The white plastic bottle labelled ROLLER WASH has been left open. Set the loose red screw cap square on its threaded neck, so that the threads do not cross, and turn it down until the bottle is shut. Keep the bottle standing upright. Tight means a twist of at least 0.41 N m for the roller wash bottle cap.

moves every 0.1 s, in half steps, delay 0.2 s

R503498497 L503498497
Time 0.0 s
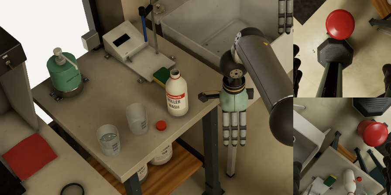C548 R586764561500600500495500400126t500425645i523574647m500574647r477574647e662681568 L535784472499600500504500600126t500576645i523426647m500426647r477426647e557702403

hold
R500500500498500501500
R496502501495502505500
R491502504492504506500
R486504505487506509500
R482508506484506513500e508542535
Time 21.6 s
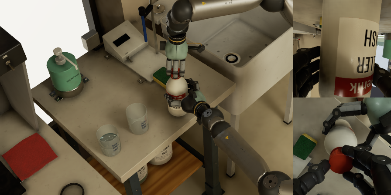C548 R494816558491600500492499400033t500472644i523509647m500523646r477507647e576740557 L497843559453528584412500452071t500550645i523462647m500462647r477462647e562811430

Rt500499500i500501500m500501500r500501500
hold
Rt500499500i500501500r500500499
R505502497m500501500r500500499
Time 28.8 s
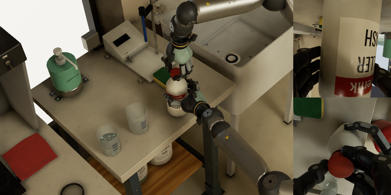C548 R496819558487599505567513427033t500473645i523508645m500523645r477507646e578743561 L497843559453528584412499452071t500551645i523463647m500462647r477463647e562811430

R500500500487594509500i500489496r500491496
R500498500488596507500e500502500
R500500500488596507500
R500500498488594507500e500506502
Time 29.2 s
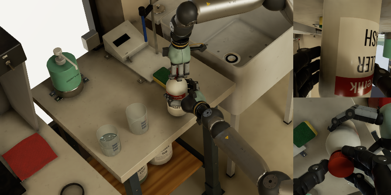C548 R495819558487599505494504400033t500473645i523508645m500524646r477508646e578743561 L497843559454528584412499452071t500551645i523463647m500462647r477463647e562811430

R502500499488594507500e502500500
R502500499488594507500
R502500500488594507500e500504502
R502500500486594507500m500484495r500489495
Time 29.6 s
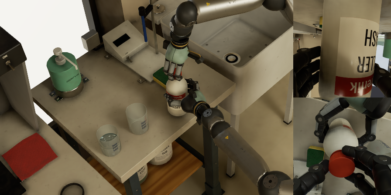C548 R494819558486599505437495423033t500474644i523509645m500524646r477508646e578743562 L497843559454528584412499452071t500551645i523463647m500462647r477463647e562811430

R502498499486594507500e498502500
R500498500488596507500e499500498
R500498498488594507500
R500498498488594507500i500489496m500482494r500487494e497502497
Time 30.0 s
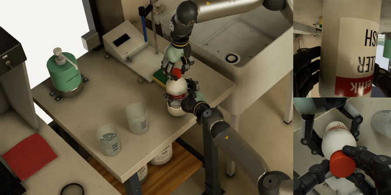C548 R494819559486599505401487493033t500475644i523508645m500525647r477510647e579743562 L497843559454528584412500452071t500551645i523463647m500462646r477463647e562811430

R502498500486596507500i500495498r500483492
R502498499486596507500i500499500m500482494r500481491
R502498500488578505500
R502498500491558504500i500503501r500480490e492508498
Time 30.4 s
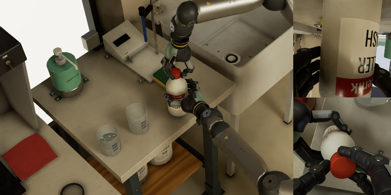C548 R494819560486599505419485557033t500475643i523501643m500525647r477514648e579745563 L497843559455528585411500453071t500551645i523463646m500462646r477463647e562810430

R502498499495534503500i500505502m500480493r500479490
Ri500507503r500478490
hold
hold
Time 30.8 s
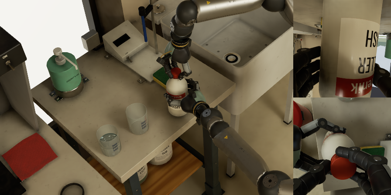C548 R494819560485599505431486571032t500475643i523500643m500525647r477514648e579745563 L497843559456528585411499454071t500551645i523463646m500462646r477463647e562810430

Rt500512496i500504501m500490497r500488495
Rt500499500i500500499m500499500r500499500
Ri500501500m500501500r500501500
hold
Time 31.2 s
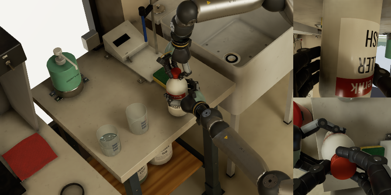C548 R494819560485599505431486571034t500475643i523499642m500526647r477516648e579745563 L497843559455528585411499454071t500551645i523463646m500462646r477463647e562810430

Rt500500499i500503501m500501500
Rt500499500i500504501m500501500r500500499
Rt500496500i500509501m500505499r500504499
Rt500490501i500520503m500507500r500511499
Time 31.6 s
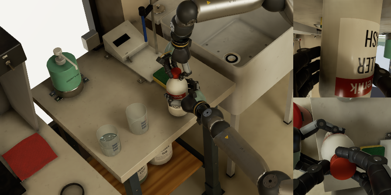C548 R494819560485599505433486573038t500472643i523500642m500528647r477517648e579745563 L497843559454528584412500452071t500551645i523463646m500462646r477463647e562811430

Rt500486501i500530504m500509500r500516498
Rt500491501i500529503m500506500r500514499
Rt500496501i500524501m500502500r500508500
Rt500500501i500510501m500499500
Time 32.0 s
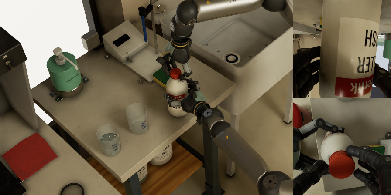C548 R494819560485599505433486573056t500462644i523525646m500536647r477531646e579745563 L497843559454528584412500452071t500551645i523463646m500462646r477463647e562811430

Rt500502500i500502501m500498500
Rt500503500m500497500r500499500
Rt500503500i500497500r500499500
Rt500503500
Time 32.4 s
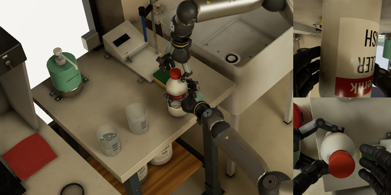C548 R494819560485599505433486573054t500462645i523534647m500534647r477534647e579745563 L497843559454528584412500452071t500551645i523463646m500462646r477463647e562811429

Ri500499500
R503494497 Lt500483500i500509499m500509499r500509499
R505486497502498500500 Lt500499500i500501500m500501500r500501500
R505478497501496502500 Lt500501500i500499500m500499500r500499500
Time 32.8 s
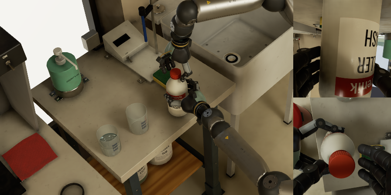C548 R494818560485599505433486573051t500464645i523533647m500533647r477533647e579745563 L497843559454528584412500452072t500551645i523462647m500462646r477463647e562811429

R507472496501496504500e507484498
R511472497501496502500e511480499 Lt500501500i500499500m500499500r500499500
R512470495501496502500e507480496 Lr500499500
R512472495501496502500e511484499 Lt500504500i500495500m500495500r500495500
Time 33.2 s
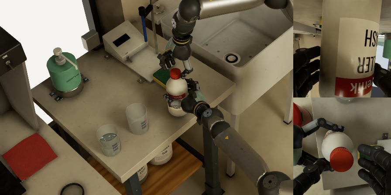C548 R495814560483598505431484571051t500465645i523533647m500533647r477533647e581742564 L497843559453528584412500452076t500553644i523461647m500460646r477461647e562811429

R514474495501496502500 Lt500507500i500488500m500488500r500488500
R516474496501496502500 L503496497t500510500i500485500m500486500r500485500
R516474494500496502500e514488503 L503496495t500510500i500485500m500486500r500485499
R516474494500496502500e513482499 L510496484t500509500i500489500m500489500r500489499
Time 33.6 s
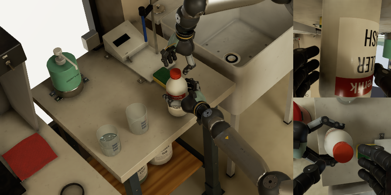C548 R497808559481598506429482568051t500465645i523533647m500533647r477533647e585738565 L497843559453528584412500452091t500559645i523451647m500450647r477451647e562811429

R518474494500494502500e513482499 L520498468t500504500
R518474492500494500500e512486501 L529498450t500501500e479510437
R518476492500494500500e510492502 L537494435t500497500
R520476493e511494505 L541490428t500497500r500499500
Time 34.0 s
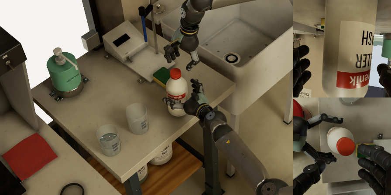C548 R500803559480598505427482565051t500465645i523533647m500533647r477533647e589734566 L501843553453528584413500451108t500566645i523440647m500440647r477441646e559813420

R520478493498496501500e511494505 L541490428t500497500
R520476495498494501500e514492503 L540488430
R520476495498494501500e512488501 L540486430
R518476494500494500500e511486499 L537484435
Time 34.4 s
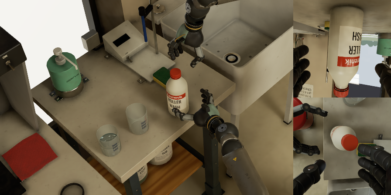C548 R505798557479598502424482562051t500465645i523533647m500533647r477533647e593733568 L510840535453528584413500451105t500562645i523440647m500440647r477440646e555815401

R514482493500494500500e507486496 L529484450
R508488494e503492495 L518490467
Re499498496
hold
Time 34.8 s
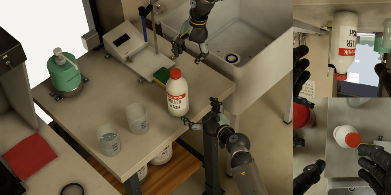C548 R507795556478598501422482560051t500465645i523533647m500533647r477533647e596730568 L515838526453528584413500452105t500562645i523440647m500440647r477440646e555815388

L502498500
hold
hold
hold
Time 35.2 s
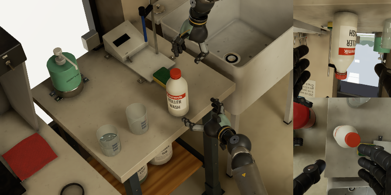C548 R506795557478598501422482560051t500465645i523533647m500533647r477533647e596730568 L515838526453528584412500452105t500562645i523440647m500440647r477440646e555815388

hold
hold
hold
hold
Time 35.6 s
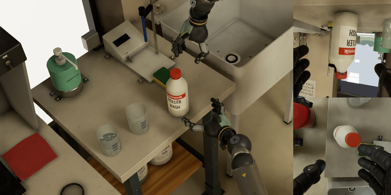C548 R507795556478598501422482560051t500465645i523533647m500533647r477533647e596730568 L515838526453528584412500452105t500562645i523440647m500440647r477440646e555815388

hold
hold
hold
hold
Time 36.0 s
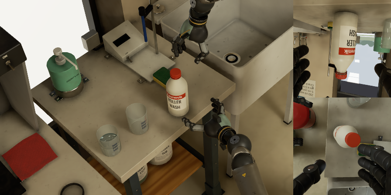C548 R507795556478598501422482560051t500465645i523533647m500533647r477533647e596730568 L515838526453528584412500452105t500562645i523440647m500440647r477440646e555815388

done
